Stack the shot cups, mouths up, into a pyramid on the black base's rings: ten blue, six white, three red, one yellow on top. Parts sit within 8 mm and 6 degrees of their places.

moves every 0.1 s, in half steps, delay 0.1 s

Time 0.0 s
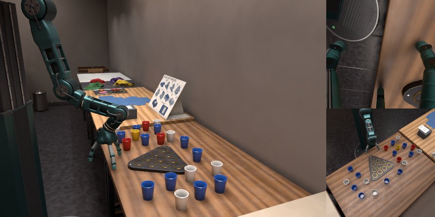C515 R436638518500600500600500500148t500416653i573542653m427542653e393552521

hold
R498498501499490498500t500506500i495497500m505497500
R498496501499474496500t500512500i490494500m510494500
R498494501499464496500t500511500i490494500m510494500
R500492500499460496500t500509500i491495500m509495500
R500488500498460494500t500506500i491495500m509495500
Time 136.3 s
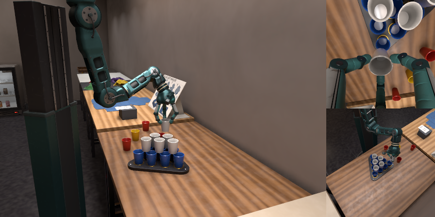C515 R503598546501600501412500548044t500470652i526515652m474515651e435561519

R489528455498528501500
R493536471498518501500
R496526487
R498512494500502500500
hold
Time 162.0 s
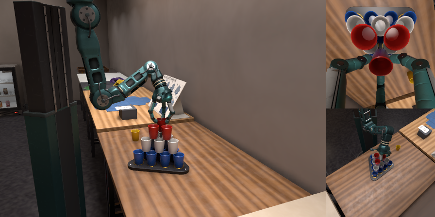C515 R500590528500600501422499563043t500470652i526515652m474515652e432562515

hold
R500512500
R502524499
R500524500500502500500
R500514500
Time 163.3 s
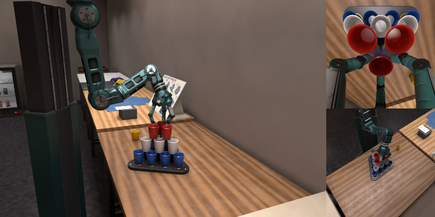C515 R500595529500600500423500563047t500469652i528516652m472516652e431562515

Rt500497500i502501500m498501500
Ri502501500
Rt500498500i502501500m499501500
R500496500
R500490500
R500480500
R499466503
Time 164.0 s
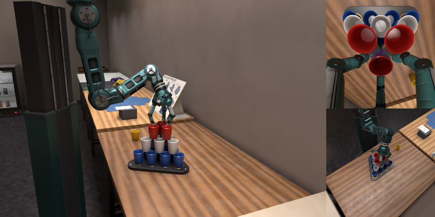C515 R500594529500600500423500563054t500464652i531518652m470517652e431562515

R493444511500498500500
R485432526500496500500
R468452550500492500500
R453486574500488500500
R445520583501486502500
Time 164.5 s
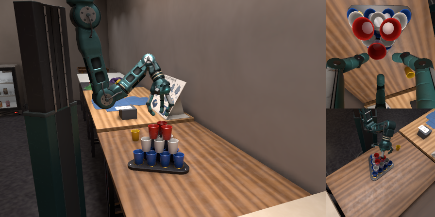C515 R495581536501600500420500560054t500464652i531518652m470517652e434562519

R445538583501486502500
R446548579501486502500
R450552578500486500500
R452556577500488500500
R452558577503488501500
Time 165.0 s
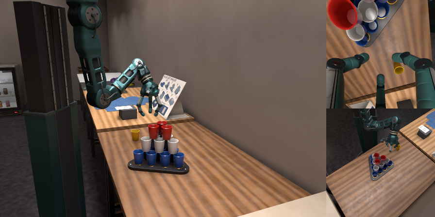C515 R482592556501600499413501550054t500464652i531518652m470518652e429562519

R451560575503488501500
R453560574503488501500
R452560573503490501500
R454562572503492501500
R457564569500492500500
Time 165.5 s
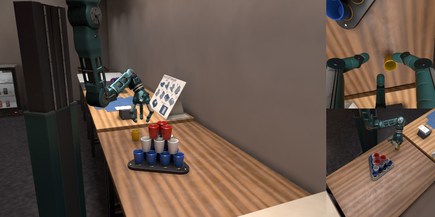C515 R469607575500600500409500541054t500464652i531518652m470517652e428561524

R461564561500494500500
R471556545503496501500
R482544527503498501500
R491524511
hold
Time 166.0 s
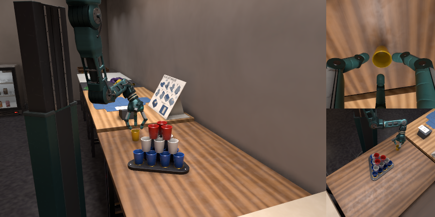C515 R462621587500600500407500538054t500464652i531518652m470518652e428560531

hold
hold
R502514499t500497500i503502500m497502500
R502530499
R500532500
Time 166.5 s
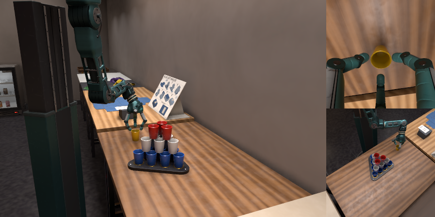C515 R462623588500600500407500538057t500463652i532518652m468518652e428560531

R500522500
R500510500
R500504500
hold
hold
Rt500502500i498499500m502499500
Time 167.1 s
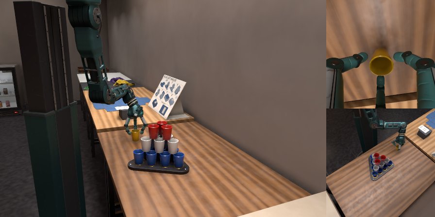C515 R462628588500600500407500538060t500462652i534519652m467519652e428560531

Rt500504500i496498500m504498500
Rt500504500
Rt500504500i496498500m504498500
Rt500504500i496498500m503498500
Rt500504500i496498500m503498500
Rt500501500i498499500m501499500
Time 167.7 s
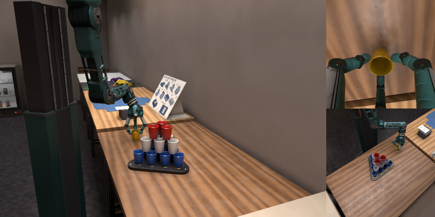C515 R462628588500600500407500538047t500469652i528516652m472516652e428560531

Rt500504499i494497499m506497499
Rt500507498i490495497m509495497
Rm509495497
R500496500t500508498i491495497m509495497
R499480498t500507498
R504460492
R515442474500498500500
